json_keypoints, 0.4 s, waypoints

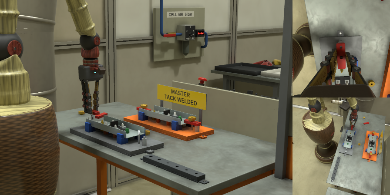R 404 170 96, 0 0 -100, 97 23 0, 23. Base. Camera -263 -1592 530, 45 87 -20, 89 -46 0
{"arm": {"points": [403.8, 170.2, 216.4, 383.2, 165.2, 96.3, 425.4, 175.3, 96.5]}, "base": [0.0, 0.0, 0.000]}

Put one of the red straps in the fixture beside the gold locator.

{"arm": {"points": [403.3, 170.7, 209.6, 386.3, 166.6, 89.5, 421.1, 174.6, 89.6]}}
